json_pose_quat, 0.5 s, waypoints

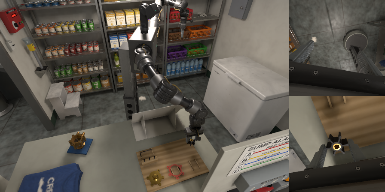R 457 -572 115, 1 0 -100, -93 -38 0, 55. L 370 517 482, 0 0 -100, 0 -100 0, 110. Base. Camera 274 -1237 1023, -15 76 -63, 99 17 -4
{"right": {"position": [0.457, -0.572, 0.115], "rotation": [0.001, -0.829, 0.559, -0.003], "gripper": 0.055}, "left": {"position": [0.370, 0.517, 0.482], "rotation": [0.000, -1.000, 0.000, 0.000], "gripper": 0.110}, "base": [0.000, 0.000, 0.000]}

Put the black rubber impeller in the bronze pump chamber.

{"right": {"position": [0.475, -0.595, 0.174], "rotation": [0.001, -0.758, 0.652, 0.000], "gripper": 0.045}, "left": {"position": [0.370, 0.517, 0.481]}}
